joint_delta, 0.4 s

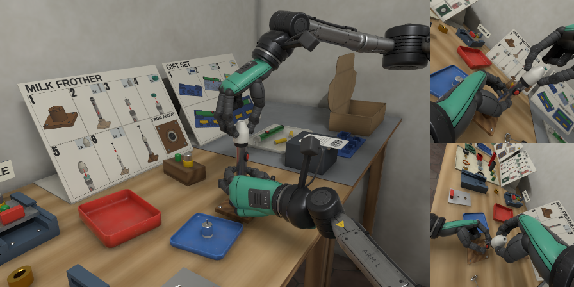R joints 83 29 -72 95 73 -65 9, 531 33 185, 0 0 -100, 58 82 1, 22, tips 13 27 124, 26 63 125, 9 66 126, -10 43 56, -22 41 51. L joints 6 23 -35 112 -44 -31 147, 527 37 87, 63 -75 -18, -76 -64 0, 15, tips 22 -31 124, 26 -62 126, 6 -62 125, -10 -43 56, -22 -42 51. Torso joints 239. Base. Camera 196 570 383, 56 -75 -34, -81 -59 -2

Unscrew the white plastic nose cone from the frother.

R496501497499497503499486t508539481i495482493m497479490r500500500l501500501 L499494502495491508504485t500460479i495522491m499520490r500500500l500500500
